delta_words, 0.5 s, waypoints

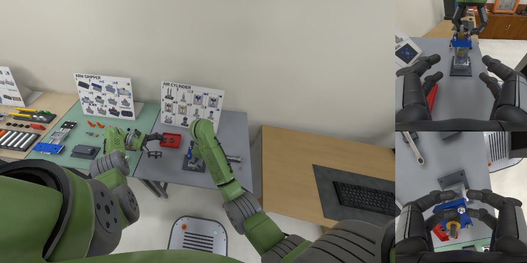R 17 692 325, 0 100 0, -43 0 -90, 15, tips 18 -15 130, 18 16 130, -18 15 130, -18 -15 130. L -192 679 387, 96 26 -14, -14 0 -99, 72, tips 18 44 147, 18 -44 147, -18 -43 147, -18 44 146. Base. Camera 839, 0 81 59, 100 0 0

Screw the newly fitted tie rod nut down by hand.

R up 1 ccw 2 close 10t500505500i500495500m500495500r500505500 L right 0 close 1t500500500i500500500m500500500r500500501 B500500500
